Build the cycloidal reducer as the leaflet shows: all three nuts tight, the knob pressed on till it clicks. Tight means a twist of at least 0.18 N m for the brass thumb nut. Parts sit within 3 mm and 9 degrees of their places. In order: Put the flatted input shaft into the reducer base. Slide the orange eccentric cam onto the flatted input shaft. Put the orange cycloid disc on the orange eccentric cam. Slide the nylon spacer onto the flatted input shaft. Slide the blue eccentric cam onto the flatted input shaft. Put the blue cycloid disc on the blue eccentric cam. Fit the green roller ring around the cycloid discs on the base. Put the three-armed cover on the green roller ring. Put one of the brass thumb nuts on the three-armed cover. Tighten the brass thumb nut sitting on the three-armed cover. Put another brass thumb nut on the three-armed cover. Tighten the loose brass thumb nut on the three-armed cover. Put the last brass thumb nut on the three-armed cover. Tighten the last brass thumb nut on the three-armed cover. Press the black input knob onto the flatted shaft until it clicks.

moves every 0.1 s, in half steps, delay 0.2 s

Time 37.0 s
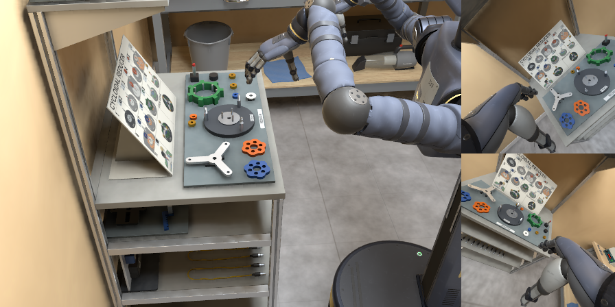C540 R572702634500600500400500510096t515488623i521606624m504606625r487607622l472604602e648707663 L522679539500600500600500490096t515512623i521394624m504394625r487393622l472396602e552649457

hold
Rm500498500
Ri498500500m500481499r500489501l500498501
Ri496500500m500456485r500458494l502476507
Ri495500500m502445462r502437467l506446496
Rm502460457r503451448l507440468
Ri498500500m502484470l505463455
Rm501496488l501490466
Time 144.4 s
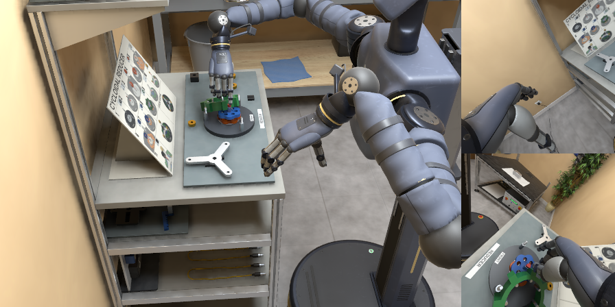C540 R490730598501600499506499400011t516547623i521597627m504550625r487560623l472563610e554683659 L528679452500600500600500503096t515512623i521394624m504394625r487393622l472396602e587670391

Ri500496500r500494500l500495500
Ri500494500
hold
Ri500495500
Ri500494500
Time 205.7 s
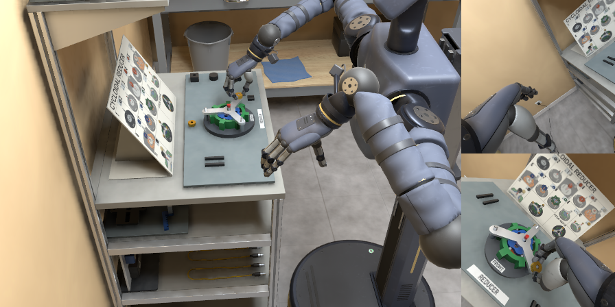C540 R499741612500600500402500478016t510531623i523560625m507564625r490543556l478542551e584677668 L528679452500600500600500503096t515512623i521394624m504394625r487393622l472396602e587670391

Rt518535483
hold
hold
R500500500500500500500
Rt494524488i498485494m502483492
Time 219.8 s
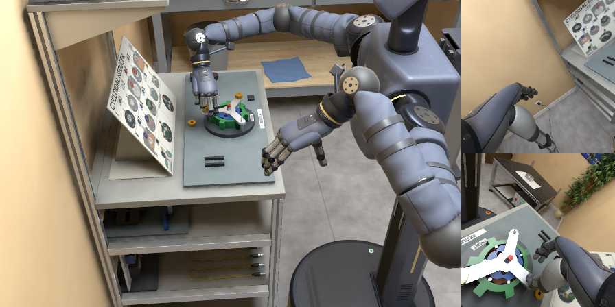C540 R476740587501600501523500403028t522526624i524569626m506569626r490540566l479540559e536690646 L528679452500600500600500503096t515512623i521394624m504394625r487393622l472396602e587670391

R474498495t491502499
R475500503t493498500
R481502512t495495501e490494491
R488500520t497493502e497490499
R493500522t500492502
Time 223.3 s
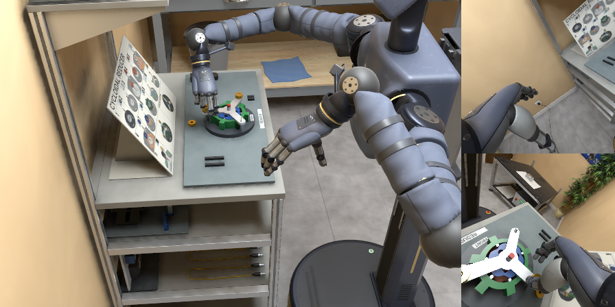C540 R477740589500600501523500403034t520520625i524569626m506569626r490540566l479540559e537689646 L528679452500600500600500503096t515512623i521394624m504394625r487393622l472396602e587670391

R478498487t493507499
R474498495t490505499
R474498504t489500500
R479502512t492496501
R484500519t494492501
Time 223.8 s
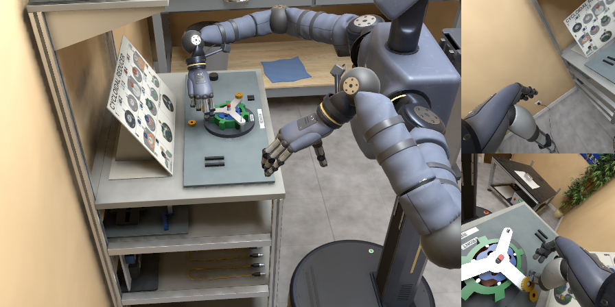C540 R472740586500600500523500403020t515534622i524569626m506569626r490540566l479540559e533690643 L528679452500600500600500503096t515512623i521394624m504394625r487393622l472396602e587670391

R490500523t496489502
R499500524t499488502
R507502523t502489502
R515502518t504492502
R516502513t506494502
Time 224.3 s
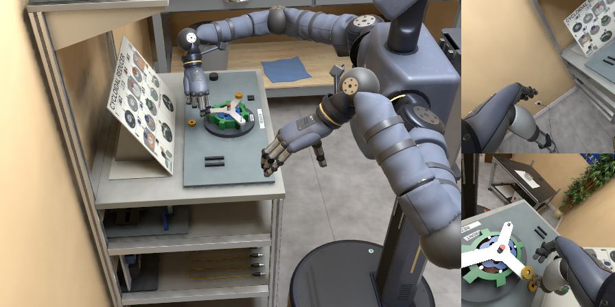C540 R470740591500600500523500403029t508525624i524569626m506569626r490540566l479540559e533690643 L528679452500600500600500503096t515512623i521394624m504394625r487393622l472396602e587670391

Rt508497501
Rt507501500
R500500500t505503500
Rt503504500
Rt501505499
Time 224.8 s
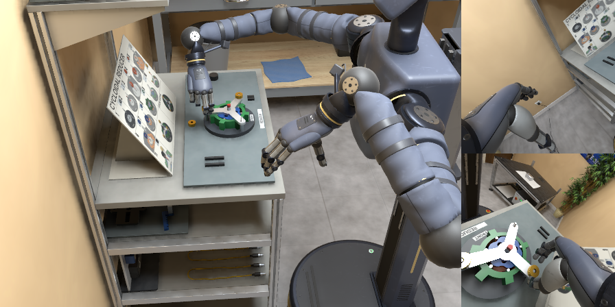C540 R472740592500600500523500403035t517519625i524569626m506569626r490540566l479540559e535690645 L528679452500600500600500503096t515512623i521394624m504394625r487393622l472396602e587670391

Rt500505499
Rt500505499
Rt500505499
Rt500506499
Rt499506499
Rt499507499
R506500498
R514500497t499508499
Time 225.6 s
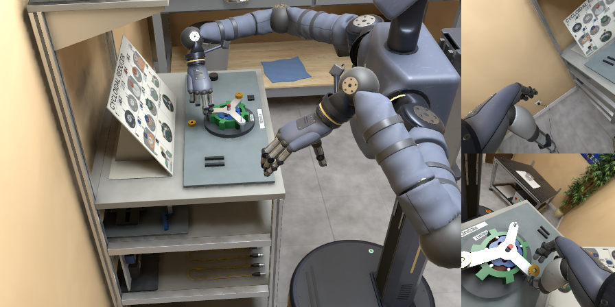C540 R472740593500600500523500403033t516521625i524569626m506569626r490540566l479540559e535690645 L528679452500600500600500503096t515512623i521394624m504394625r487393622l472396602e587670391

R519500493
R520500486t501509499
R516500479t502510498
R508498476t501511498
R499500475t499511498
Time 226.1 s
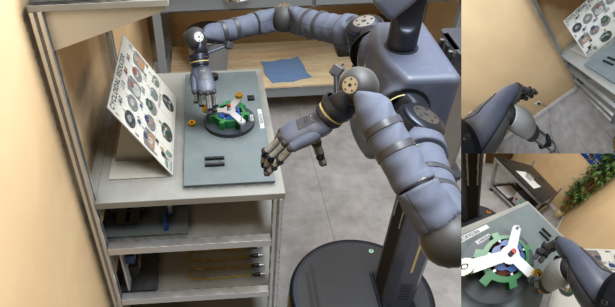C540 R476740591500600500523500403032t517522625i524569626m506569626r490540566l479540559e537690647 L528679452500600500600500503096t515512623i521394624m504394625r487393622l472396602e587670391

R491500476t497509498
R484500480t495506499
R478500487t493503499e483494485
R475500497t492499500
R478500504t494495501
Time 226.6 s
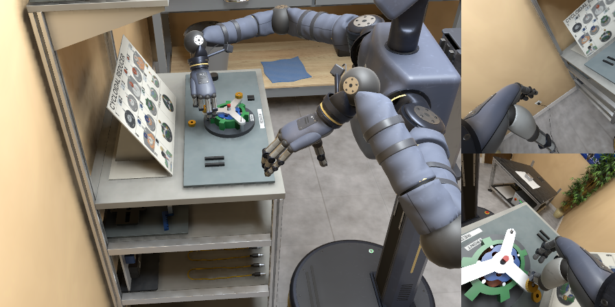C540 R473740586500600500523500403020t516534623i524569626m506569626r490540566l479540559e535690644 L528679452500600500600500503096t515512623i521394624m504394625r487393622l472396602e587670391

R483500513t496493501
R488500518t498491501
R493502522t500490502
R502502523t502490502
R509502522t504490502
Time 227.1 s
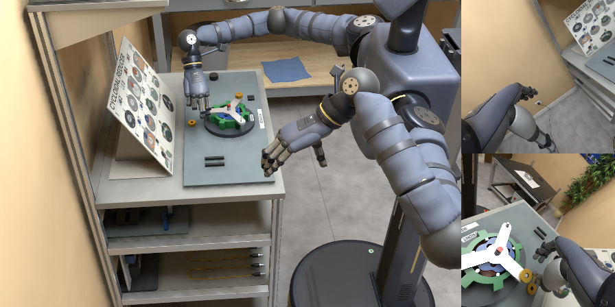C540 R470740589500600500523500403024t510530623i524569626m506569626r490540566l479540559e532690642 L528679452500600500600500503096t515512623i521394624m504394625r487393622l472396602e587670391

R516502520t506492502
R521502511t507496501
R522500502t506500500
R521500494t502503500
R517500489t501505500
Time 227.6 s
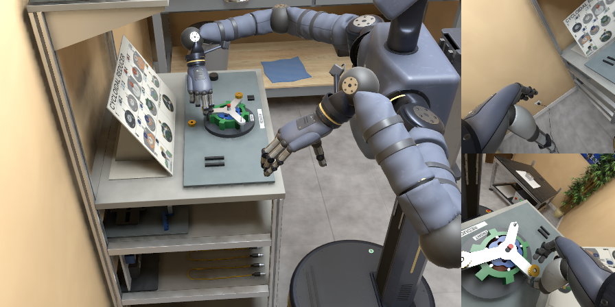C540 R474741592500600500523500403035t516519625i524569626m506569626r490540566l479540559e536690646 L528679452500600500600500503096t515512623i521394624m504394625r487393622l472396602e587670391

R511500485
R505498481t499506499
R500500478t498507499
R493500477t497509498
R485500478t495509498
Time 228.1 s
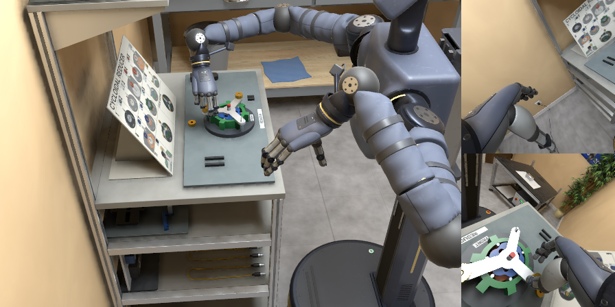C540 R476741589500600500523500403035t519519625i524569626m506569626r490540566l479540559e537690646 L528679452500600500600500503096t515512623i521394624m504394625r487393622l472396602e587670391

R477500485t493507498
R471500492t489507499
R468498500
R470500511t488496501
R473502519t493493501
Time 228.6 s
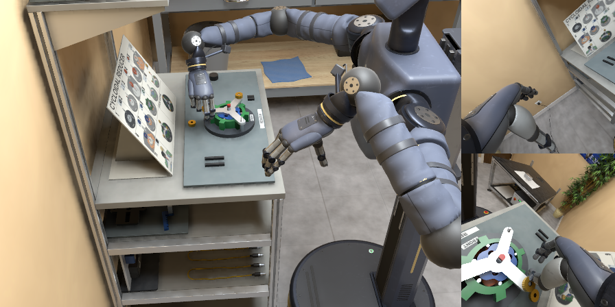C540 R472740586500600500523500403021t515534623i524569626m506569626r490540566l479540559e533691642 L528679452500600500600500503096t515512623i521394624m504394625r487393622l472396602e587670391

R484500525t498493501e493494494
R496498529t504495501e505490507
R511500530t506497501
R523504526
R522506517
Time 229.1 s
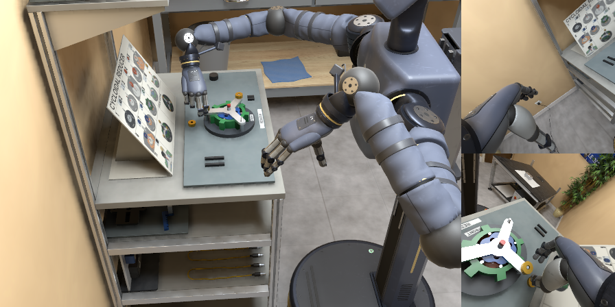C540 R469741593500600500523500403029t513525624i524569626m506569626r490540566l479540559e533689642 L528679452500600500600500503096t515512623i521394624m504394625r487393622l472396602e587670391

R512504508
hold
hold
hold
hold
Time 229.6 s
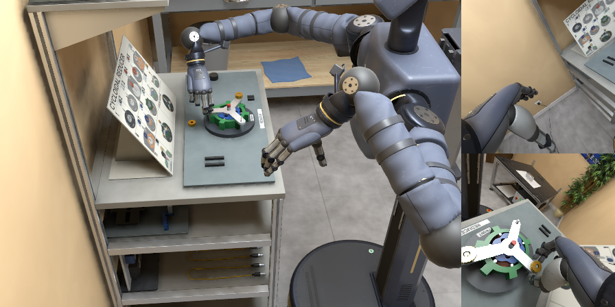C540 R472741595500600500523500403030t515524625i524569626m506569626r490540566l479540559e536690645 L528679452500600500600500503096t515512623i521394624m504394625r487393622l472396602e587670391

hold
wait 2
Rt500506500i500494500m500494500
hold
Rt500506500i500494500m500494500
Rt500501499i500499499m500498499
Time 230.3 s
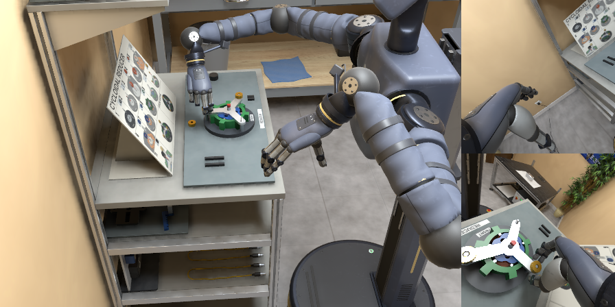C540 R472741595500600500523500403022t515528625i524565626m506565626r490540566l479540559e535690645 L528679452500600500600500503096t515512623i521394624m504394625r487393622l472396602e587670391

Rt501514496i499493498m500493497r500500499
Rt503527490i498487496m500487494r500500497l500500497
Rt504536484i497482493m499482491
Rt503531486i497484494m499484492r500500497
Rt502523491i498488496m500487494r500500497l501501498
Rm501488495r500500497l501501498
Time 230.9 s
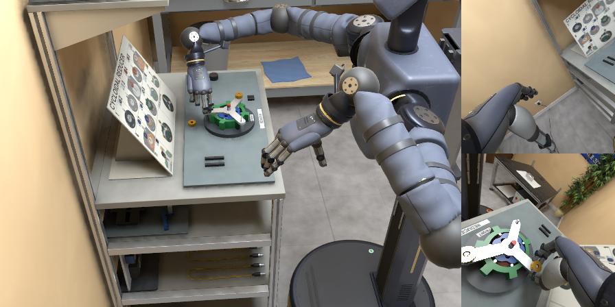C540 R472742595500600500523500403016t516532624i524562625m505564625r490540562l479540556e536690645 L528679452500600500600500503096t515512623i521394624m504394625r487393622l472396602e587670391

Rr500500497l500501498
Ri498489496r500500497l500500498
hold
Rr500501498l500501498
R500498500500508500500
R500498500500524500500
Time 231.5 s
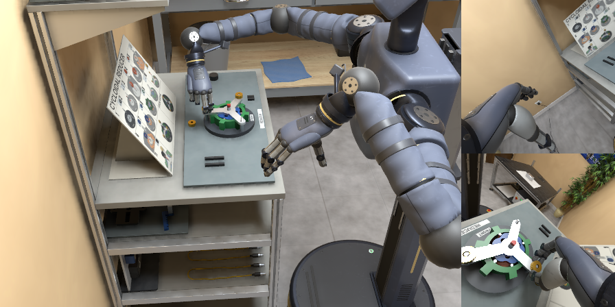C540 R472742595500600500523500403017t516531624i524562625m506564625r490540558l479541553e535690645 L528679452500600500600500503096t515512623i521394624m504394625r487393622l472396602e587670391

R501498502500536500500t501524491r499501499l500500499
R501498502500540500500
R500498500500540500500
R500498500500540500500t503525491i497487496m499486494r500502499
R500498500498540501500t505527489i497487495m499485493
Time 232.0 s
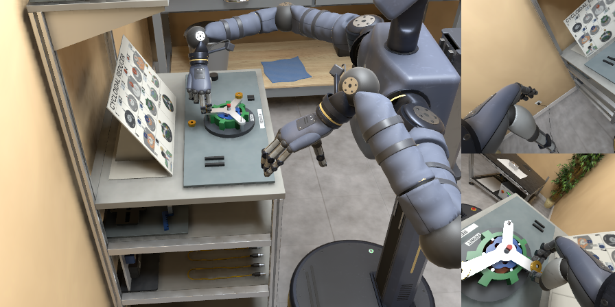C540 R472742595501600500493500400017t514531624i524562625m507564625r490541557l478542551e542690650 L528679452500600500600500503096t515512623i521394624m504394625r487393622l472396602e587670391

R500498500501538502500i497486495e528488522
R501498502501538502500t505530488i498485495m499484493
R501498502500540500500t505532486i498484494m499483492
R500498500500540500500t506533485i497483493m499482492
R500498500500540500500
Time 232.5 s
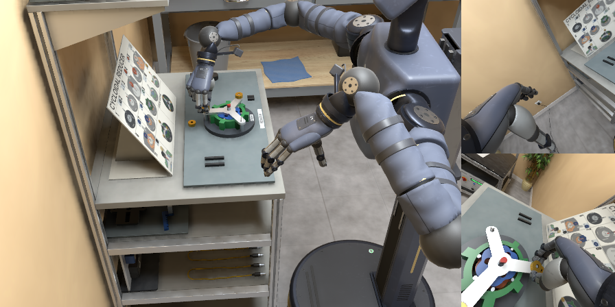C540 R472742595500600500462500408017t514532624i524562625m506564625r490543556l478542551e549688655 L528679452500600500600500503096t515512623i521394624m504394625r487393622l472396602e587670391

R500498500500540500500i496484494
R500498500500540500500t504529488i497485495m500484493
R501498502500538500500t502522492i498488496m501488495
R501498502500538500500
R501500502500540500500t502524490i497487495m501487494
